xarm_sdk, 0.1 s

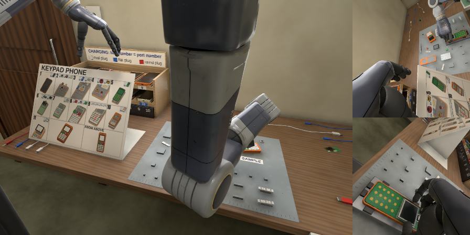R 360 -210 845, 0 0 -100, 3 100 0, 25, tips 17 19 107, 17 74 108, 6 44 65, -10 41 58, -22 40 53. L 429 196 1153, 0 0 -100, -42 91 0, 96, tips 15 12 123, 21 -106 124, 4 -106 125, -13 -107 122, -28 -104 102. Base. Camera -141 -245 1294, 83 25 -49, 29 -96 1
right.set_servo_cartesian([359.6, -209.9, 845.4, 179.9, -0.1, 178.5])
right.set_gripper_position(225)
right.move_thumb(16.9, 18.8, 107.1)
right.move_index(17.1, 74.2, 108.4)
right.move_middle(6.5, 44.3, 64.8)
right.move_ring(-9.7, 41.2, 58.1)
right.move_little(-21.6, 40.3, 52.6)
left.set_servo_cartesian([429.0, 195.8, 1152.7, -179.9, -0.1, -155.0])
left.set_gripper_position(850)
left.move_thumb(15.0, 12.0, 123.1)
left.move_index(21.1, -105.7, 124.2)
left.move_middle(4.0, -106.2, 125.3)
left.move_ring(-12.6, -106.9, 121.6)
left.move_little(-28.2, -104.4, 102.2)
base.move(0.0, 0.0, 0.0)

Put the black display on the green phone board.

right.set_servo_cartesian([359.5, -209.9, 845.4, 179.9, -0.1, 178.5])
right.set_gripper_position(221)
right.move_thumb(17.1, 18.8, 107.2)
right.move_index(16.1, 73.8, 107.4)
right.move_middle(6.5, 44.6, 69.9)
right.move_ring(-9.7, 40.2, 64.1)
right.move_little(-21.6, 39.3, 57.6)
left.set_servo_cartesian([428.9, 195.8, 1152.7, -179.9, 0.0, -154.9])
base.move(-0.2, -0.1, 0.0)
